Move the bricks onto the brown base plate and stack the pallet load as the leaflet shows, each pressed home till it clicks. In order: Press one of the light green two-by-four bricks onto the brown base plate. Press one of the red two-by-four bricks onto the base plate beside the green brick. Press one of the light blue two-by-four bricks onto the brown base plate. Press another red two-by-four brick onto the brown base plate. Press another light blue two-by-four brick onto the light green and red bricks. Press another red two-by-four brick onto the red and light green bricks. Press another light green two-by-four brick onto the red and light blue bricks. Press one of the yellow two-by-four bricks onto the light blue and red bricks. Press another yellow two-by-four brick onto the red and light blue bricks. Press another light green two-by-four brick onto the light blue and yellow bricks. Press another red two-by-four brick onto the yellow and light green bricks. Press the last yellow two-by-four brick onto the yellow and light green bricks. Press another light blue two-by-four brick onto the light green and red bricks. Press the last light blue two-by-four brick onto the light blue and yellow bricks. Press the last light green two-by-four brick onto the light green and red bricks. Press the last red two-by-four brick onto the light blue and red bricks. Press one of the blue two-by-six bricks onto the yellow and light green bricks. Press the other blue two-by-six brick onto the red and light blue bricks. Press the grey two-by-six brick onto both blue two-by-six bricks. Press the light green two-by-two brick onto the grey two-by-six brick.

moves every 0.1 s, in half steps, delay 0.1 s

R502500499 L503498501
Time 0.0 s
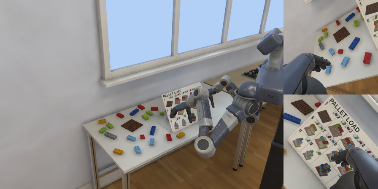C527 R615727652500600500421500561096t515488623i521606624m504606625r487607622l472604602e685730611 L560710578500600500579500439096t515512623i521394624m504394625r487393622l472396602e576700495

hold
Ri501500500r500489501l500498501
R503498501i502500500m501500500r500458494l502476507 L502500499
Rm502500500r502437467l506446496
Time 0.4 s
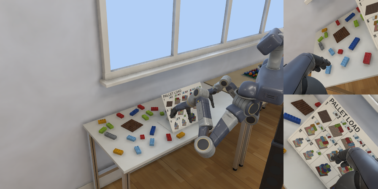C527 R615727652500600500421500561096t515488623i522605624m504606625r487598623l472602604e685730611 L560710578500600500579500439096t515512623i521394624m504394625r487393622l472396602e576700496

Rm502500500r503451448l507440468
Ri501500500r502479458l505464455
Rl501490466
Rl500501485
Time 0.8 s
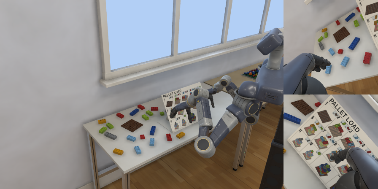C527 R615727652500600500421500561096t515488623i524605624m506606625r490539571l479538566e684730611 L560710578500600500579500439096t515512623i521394624m504394625r487393622l472396602e576700495

Rt500501500i500499500m500499500r500501495
R524504509t500509501i500488501m500491500l501501497
R555512525t500511501i500485501m500488500
R580518538t500514501i500487500m500488500l500500499
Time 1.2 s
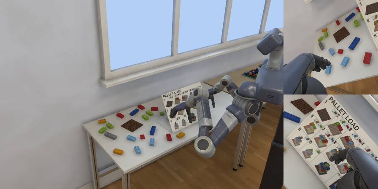C527 R618728653500600500421500561090t515494624i524597625m506601625r490540566l479539560e686730610 L559710578500600500579500439096t515512623i521394624m504394625r487393622l472396602e576700495

R594522546t500512500i500489500m500488500
R599522547t500512500i500495500m500488500
R599522547t500506500i500495500m500489500
R596522547t500505500i500495500m500495500
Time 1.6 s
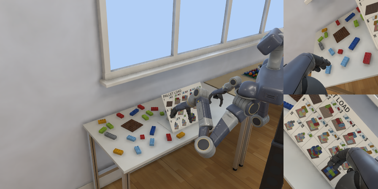C527 R641733665500600500421500561059t515510624i524584625m506583625r490540566l478539560e697730602 L560710578500600500579500439096t515512623i521394624m504394625r487393622l472396602e576700495

R596522547t500504500i500498500m500499500
R597522548t501516499i500493500m500494499r500500498l501500498
R597522548t500504500i500497500m500497500r501500500l501500500
R596522547t501513498i499492499m500493498r500500498l500500499
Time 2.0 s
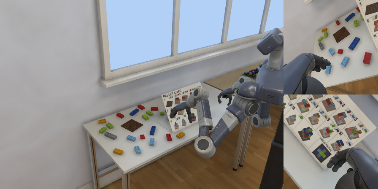C527 R662738675500600500421500561042t516520624i524578625m506578625r490540565l479539558e695730600 L560710578500600500579500439096t515512623i521394624m504394625r487393622l472396602e576700495

R595522545t499493500i500503500m500503500r500500501l500500501
R587520543
R577518537
R552512524
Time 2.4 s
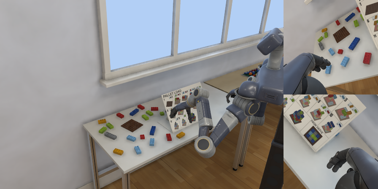C527 R681743685499600500421500561051t515514624i523580625m506580625r490540566l479539559e689730609 L560710578500600500579500439096t515512623i521394624m504394625r487393622l472396602e576700495

R522504510
hold
R501498497
hold
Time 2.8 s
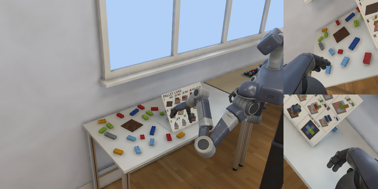C527 R684743686500600500421500561052t515514624i524581625m506580625r490540566l479539559e688730611 L560710578500600500579500439096t515512623i521394624m504394625r487393622l472396602e576700495

hold
hold
B504500498
B511501495
B519501492
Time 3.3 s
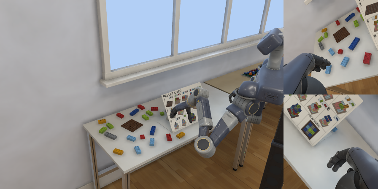C527 R684743687500600500421500561052t514514624i524581625m506580625r490540566l479539559e687730612 L559710579500600500579500439096t515512623i521394624m504394625r487393622l472396602e574700497

B527502490
R497502502500500500500 B533502487
R497500502 B539502484
B544503482
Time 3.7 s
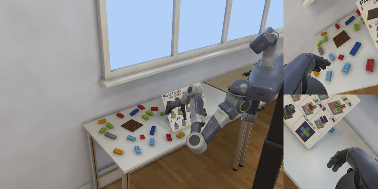C527 R678743693500600500423500564052t514514624i524581625m506580625r490540566l479539559e677730619 L549710591500600500577500436096t515512623i521394624m504394625r487393622l472396602e560700510

B549503481
B553503479
B556503477
B559503476
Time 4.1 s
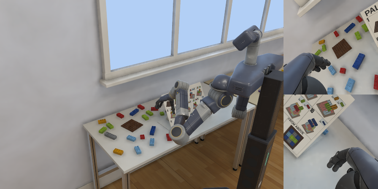C527 R668743706500600500427500569052t514514624i524581625m506580625r490540566l479539559e663730633 L534710611500600500573500431096t515512623i521394624m504394625r487393622l472396602e538700531

R503500500 B560503476
B560503476
B559503476
B558503477
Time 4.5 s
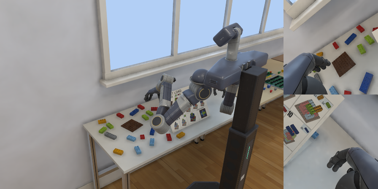C527 R658743722500600500433500574052t514514624i524581625m506580625r490540566l479539559e647730649 L516710638500600500567500426096t515512623i521394624m504394625r487393622l472396602e515700556

B555503478
L503498497 B552503479
B547503481
B542503483
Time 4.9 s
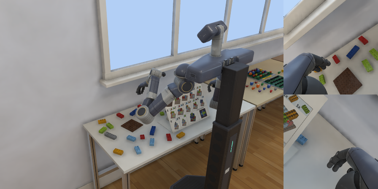C527 R650743737500600500438500578052t514514624i524581625m506580625r490540566l479539559e634730664 L503710662500600500562500422096t515512623i521394624m504394625r487393622l472396602e497700580

B537502485
B531502488
B523501491
B516501493
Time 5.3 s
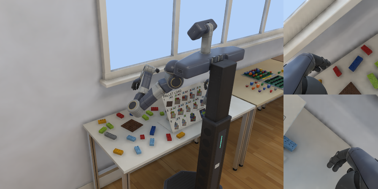C527 R645743747500600500441500581052t514514624i524581625m506580625r490540566l479539559e627730674 L495710678500600500559500419096t515512623i521394624m504394625r487393622l472396602e487700595

B509501496
hold
hold
hold
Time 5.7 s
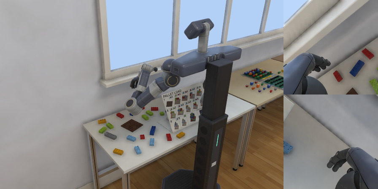C527 R644743749500600500442500582052t514514624i524581625m506580625r490540566l479539559e626730675 L494710682500600500558500418096t515512623i521394624m504394625r487393622l472396602e485700597

hold
hold
hold
hold
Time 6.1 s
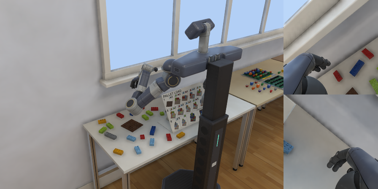C527 R644743749500600500442500581052t514514624i524581625m506580625r490540566l479539559e626730675 L494710682500600500558500418096t515512623i521394624m504394625r487393622l472396602e485700598

hold
E499501
E491511
E479526
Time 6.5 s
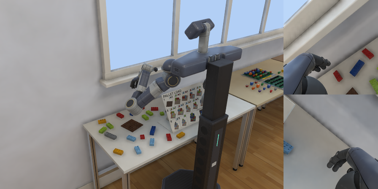C527 R644743748500600500442500581052t514514624i524581625m506580625r490540566l479539559e626730675 L494710681500600500558500418096t515512623i521394624m504394625r487393622l472396602e485700598

E473534
E478527
hold
hold
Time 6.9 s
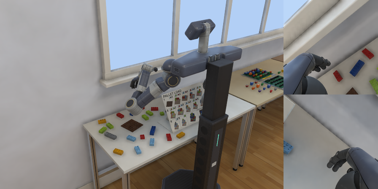C527 R644743749500600500442500582052t514514624i524581625m506580625r490540566l479539559e626730675 L494710682500600500558500418096t515512623i521394624m504394625r487393622l472396602e485700598

hold
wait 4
Lr500502500
Li501500500m501500500r500520501l501508504
Li502500500r501551487l503537506
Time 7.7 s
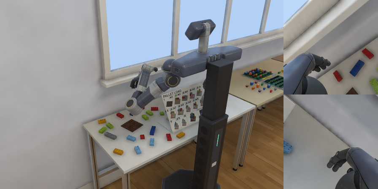C527 R644743749500600500442500582052t514514624i524581625m506580625r490540566l479539559e626730675 L494710682500600500558500418096t515512623i521394624m504394625r487395622l472396602e485700598

Li502500500m502500500r502561457l507561486
Lr502540448l506552460
Ll504524457
Lr501501488l500503472
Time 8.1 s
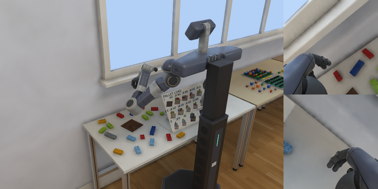C527 R644743749500600500442500582052t514514624i524581625m506580625r490540566l479539559e626730675 L494710682500600500558500419096t515512623i523394624m506394625r490460575l479462578e485700598

Lr500500498l500500492
L502500501500504500500t500496501i500507501m500504500r500500497l500499496
L509498511500518500500t500488501i500515501m500512500
L517496524500534500500i501514500m500512500
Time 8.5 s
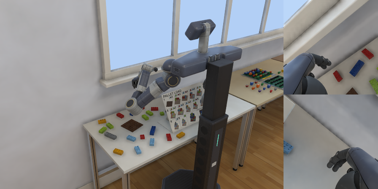C527 R644743749500600500442500582052t514514624i524581625m506580625r490540566l479539559e626730675 L494710682500600500555500417096t515509624i523400625m506397625r490460568l478461561e485700598

L523500533500548500500t500487500i501511500m500512500
L525506537500556500500t500488500i500511500m500512500
L527522538503558500500t500488500i500506500m500512500
L527540538503558500500t500494500i500505500m500505500e504506505
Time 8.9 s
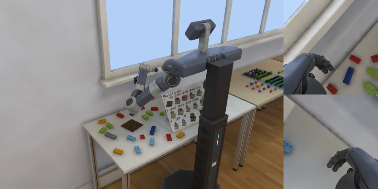C527 R644743749500600500442500582052t514514624i524581625m506580625r490540566l479539559e626730675 L498711689500600499526499403067t515495624i524415625m506411625r490460567l478461560e483699600

L525570537501556498500t500496500m500504500e510514503
L525594537501556498500t500493500i500505500m500503500r500499499l501500499
L526606536503554500500t500498500i500501500m500502500r500500499l501500500
L525610535502552501500t500492499i499504499m500505499r500500499l500500499
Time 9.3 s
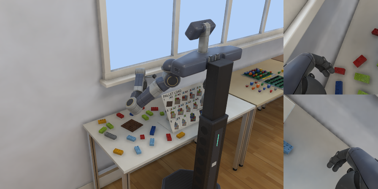C527 R644743749500600500442500582052t514514624i524581625m506580625r490540566l479539559e626730675 L504728699500600499477499403050t515485624i524421625m506420625r490460566l479461559e487703602

L525612535502552501500t500502500i500498500m501500500l500501500
L525612535503552500500m500499500
L525612535501552498500e507508559
L524608532500550500500e508504569
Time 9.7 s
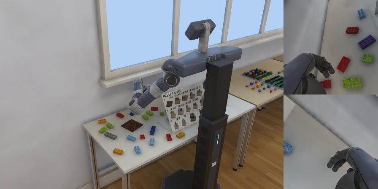C527 R644743749500600500442500582052t514514624i524581625m506580625r490540566l479539559e626730675 L509753707501600500441500419051t515485624i524420625m506420625r490460566l479461559e489707613

L519590525502540501500e512504562
L513566516502528501500
L507534507502516501500
hold
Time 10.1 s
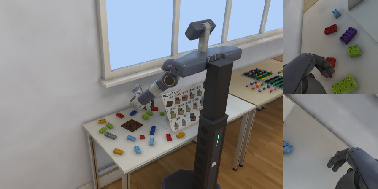C527 R644743749500600500442500581052t514514624i524581625m506580625r490540566l479539559e626730675 L512770712500600499422500437052t515486624i524420625m506420625r490460566l479461559e491707622

hold
hold
hold
hold
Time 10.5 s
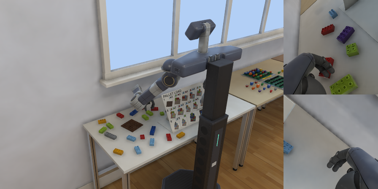C527 R644743749500600500442500582052t514514624i524581625m506580625r490540566l479539559e626730675 L513771712500600500421500439052t515486624i524420625m506420625r490460566l479461559e492707623

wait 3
L505516496
L507532493
L506538495500502500500
L502534497
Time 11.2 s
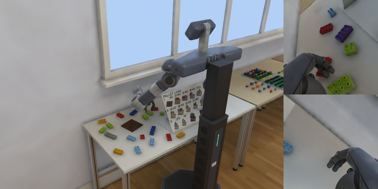C527 R644743749500600500442500582052t514514624i524581625m506580625r490540566l479539559e626730675 L514776712500600500421500439052t515486624i524420625m506420625r490460566l479461559e494709624

L501526498
L500516500
L500510497
L500508497
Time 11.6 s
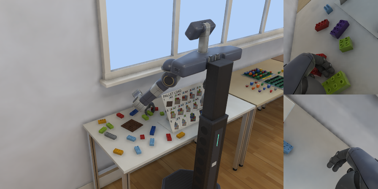C527 R644743749500600500442500582052t514514624i524581625m506580625r490540566l479539559e626730675 L514781712500600500420500439052t515486624i524420625m506420625r490460566l479461559e495710625

L500510497
hold
Lt499500500
hold
L501508496t499496500i500504500m500504500
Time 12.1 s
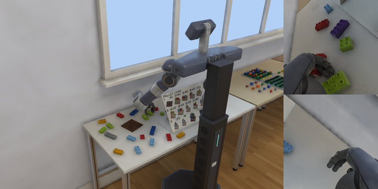C527 R645743748500600500442500581052t514514624i524581625m506580625r490540566l479539559e626730675 L514781712500600500420500439052t516487624i524420625m506420625r490460566l479461559e495710625

L501498496t499495500i500505500
L501488496m500504500
L500484497t500496500i500505500m500504500
L500488497t500496500i500505500m500504500
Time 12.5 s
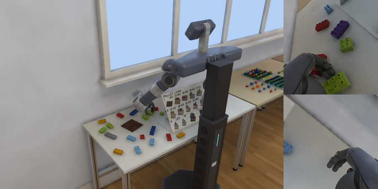C527 R644743749500600500442500581052t514514624i524581625m506580625r490540566l479539559e626730675 L514779712500600499420500439042t515482624i524425625m506425625r490460566l479461559e495710624

Li500505500m500504500
Lt500496500i500505500m500504500
Lt500496500i500505500m500504500
Lt500496500i500505500m500504500
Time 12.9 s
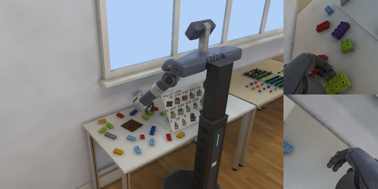C527 R644743749500600500442500582052t514514624i524581625m506580625r490540566l479539559e626730675 L514779712500600500420500439032t515478624i524432625m506430625r490460566l479461559e495710624

Lt500496500i500505500m500504500
Lt500501500i499500500m500504500
Lt500499500i499502500m501500500
Lt501485497i499507498m500504498r500500499l500499499
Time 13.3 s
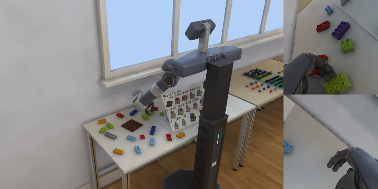C527 R644743749500600500442500582052t514514624i524581625m506580625r490540566l479539559e626730675 L514779712500600500420500439030t515478625i523433626m506433625r490460566l479461559e495710624

L500494497t503472492i499514496m499510496r500500497l501500498
L496466492500498500500t504466487i498517494m499515494l501500497e485490487
L488438479500496500500i498517494r500500497l501499497e476484471
L467442450500494500500t504467488i497519494m499516494r500500497l501500497e481492440
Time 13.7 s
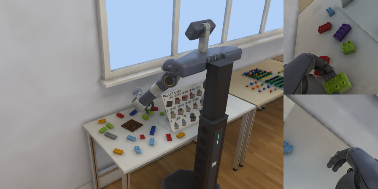C527 R644743749500600500442500582052t514514624i524581625m506580625r490540566l479539559e626730675 L513772710500600500421500438026t515474624i524434626m506433625r490460563l479461556e492708621

L448464421500490500500r500500497l500500498e492502414
L436486403500486500500r500500497l500500498e508508403
L432502398500484500500e518510405
L434514399498484499500t504467487i498519493r500499498l500499498e525510412
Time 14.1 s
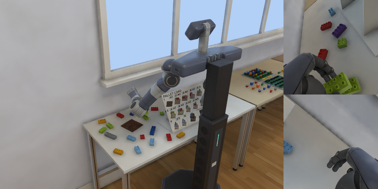C527 R644743748500600500442500582052t514514624i524581625m506580625r490540566l479539559e626730675 L501767693500600500427500432026t515475624i523434626m505434625r490460559l479460554e492709605

L436522403498486499500e528506426
L446524420498490499500e524504446
L461522441500492500500r500499498l500499499e518502464
L481518467e512502484
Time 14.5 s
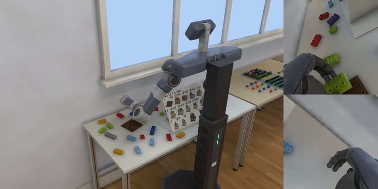C527 R644743748500600500442500582052t514514624i524581625m506580625r490540566l479539559e626730676 L487772673500600501434501425026t515475624i524435626m505434625r490459557l478459552e499711587

L494514488
L500508500r499498499l500499499
L502502501
hold
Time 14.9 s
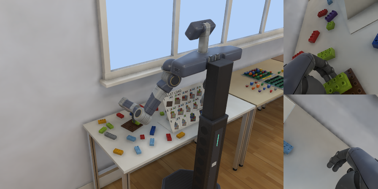C527 R644743749500600500442500581052t514514624i524581625m506580625r490540566l479539559e626730675 L486774672500600500435500424026t515475624i524435626m505434625r490457556l478458551e500711586

hold
L500504497500498500500
L498510496
L500510497
L501508498
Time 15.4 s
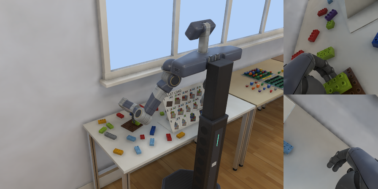C527 R644743748500600500442500581052t514514624i524581625m506580625r490540566l479539559e626730675 L486776672500600500435500424026t515475624i524435626m505434625r490457556l478458551e500712587

hold
hold
L501510498
L501518498
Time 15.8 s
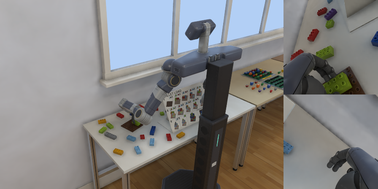C527 R644743748500600500442500582052t514514624i524581625m506580625r490540566l479539559e626730675 L486776672500600501435501424026t515475624i524435625m505434625r490457556l478458551e500712587

L501526498
L500532497
L500528497
L500524497497500500500
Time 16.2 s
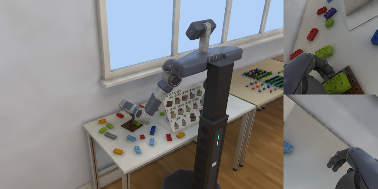C527 R645743748500600500442500581052t514514624i524581625m506580625r490540566l479539559e626730675 L486778672500600501435501424025t514476624i524436625m505435624r490457556l478458551e501713588

hold
hold
L500510497t503473491i498512496m500510496
L500498497t501491498i499504499m500504499
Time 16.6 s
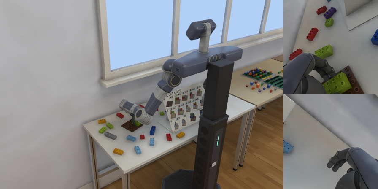C527 R645743748500600500442500581052t514514624i524581625m506580625r490540566l479539559e626730675 L486778672500600500435500424026t514476624i524436625m505435624r490457556l478458551e500713588

L500496497t500501500i500499500m500499500
L500492497t500502500i500498500m500498500
L503466502t500503500i500497500m500497500
L504444515500498500500t500503500i500496500m500496500e480484498
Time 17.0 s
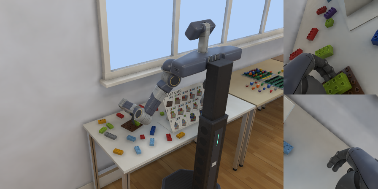C527 R644743749500600500442500582052t514514624i524581625m506580625r490540566l479539559e626730676 L486775672500600500435500424031t514479624i524433625m506433624r490457556l478458551e500712587

L508450547500496500500t500509500i500488500m500488501r500502504l501502503e469484522
L514472581500494500500i500488500r500501504l501503505e466488555
L516492602500492500500t501505500r500502507l501502506e470492574
L515506606500490500500t501501500m501497500e474494585
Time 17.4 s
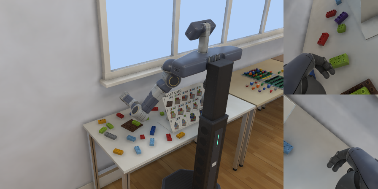C527 R644743749500600500442500582052t514514624i524581625m506580625r490540566l479539559e626730675 L488768688500600499439500421051t514487624i524421625m506421625r490459561l479461555e493709597

L517510608502490501500r500500503l500500504e481492589
L517510608502490501500r500500502l500500502e487488594
L517510608502490501500r500500502e494484599
R501500498 L517512608502490501500l500500501e502482602
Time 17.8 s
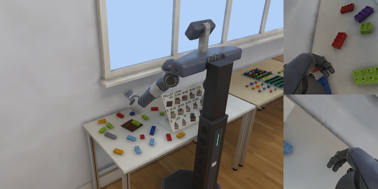C527 R644743749500600500442500581052t514514624i524581625m506580625r490540566l479539559e626730675 L491770709500600499444499417052t515487624i524420625m507420625r490460564l478461559e490707613

L515512606502490501500r500500501e511480606
L515512604502492501500e524478605
L512512584504494501500l501500500e527480590
L510510559503494502500
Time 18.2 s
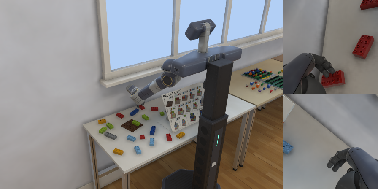C527 R644743749500600500442500582052t514514624i524581625m506580625r490540566l479539559e626730675 L495773732501600499449500414052t515487624i524420625m507420625r490460566l478461560e492703636

L504506530502496501500
hold
hold
hold
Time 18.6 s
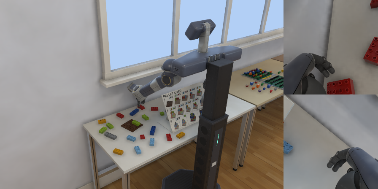C527 R644743749500600500442500582052t514514624i524581625m506580625r490540566l479539559e626730675 L496774738501600500451500413052t515487624i524420625m507420625r490460566l479461560e496700645

hold
hold
L500516497t500495500i500505500m500505500
L499532494
L501524496t500495500i500505500m500505500
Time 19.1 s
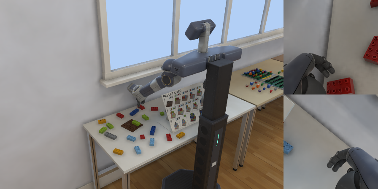C527 R644743749500600500442500582052t514514624i524581625m506580625r490540566l479539559e626730675 L495777738500600500451500413047t515485624i524423625m507423625r490460566l479461560e497701646

Lt500496500i500505500m500505500
Lt500496500i500504500m500505500
Lt500496500i500504500m500505500
Lt500496500i500504500m500505500
